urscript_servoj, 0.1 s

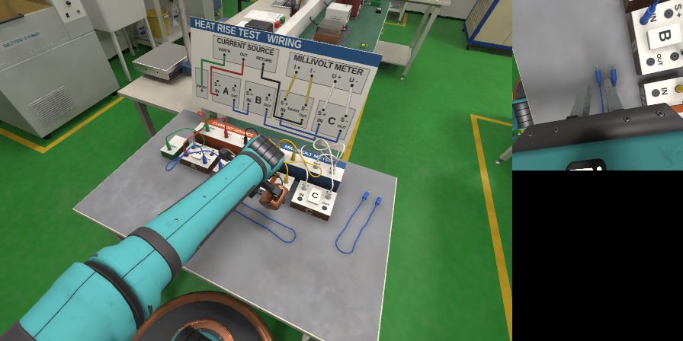R joints 16 -18 127 24 74 80, 456 -20 880, 8 38 -92, 97 -22 0, 26. Camera 67 -167 1484, 64 13 -76, 21 -98 2
servoj([0.2720, -0.3210, 2.2174, 0.4193, 1.2929, 1.3973])
rq_move(195)

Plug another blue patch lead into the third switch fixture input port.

servoj([0.2940, -0.3141, 2.2672, 0.4580, 1.2422, 1.3777])
